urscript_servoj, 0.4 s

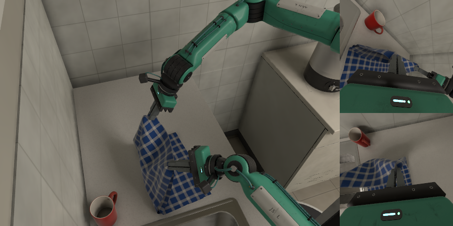R joints 87 62 -101 91 73 -54 35, 697 -442 244, 44 0 -90, 1 -100 1, 4. L joints 58 1 -77 79 11 -46 112, 688 -228 244, 70 -55 -46, 0 -64 77, 2. Torso joints 882. Camera 835 175 973, -21 -63 -75, -95 31 1
servoj([1.5264, 1.0867, -1.7622, 1.5823, 1.2760, -0.9449, 0.6035]) # right
rq_move(245) # right
servoj([1.0114, 0.0129, -1.3406, 1.3748, 0.1963, -0.8087, 1.9494]) # left
rq_move(250) # left
set_torso([0.882])

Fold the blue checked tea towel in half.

servoj([1.4870, 1.1964, -1.7732, 1.7347, 1.1592, -0.8839, 0.6944]) # right
rq_move(254) # right
servoj([1.0922, -0.0381, -1.4512, 1.4165, 0.3333, -1.0762, 1.8105]) # left
rq_move(255) # left
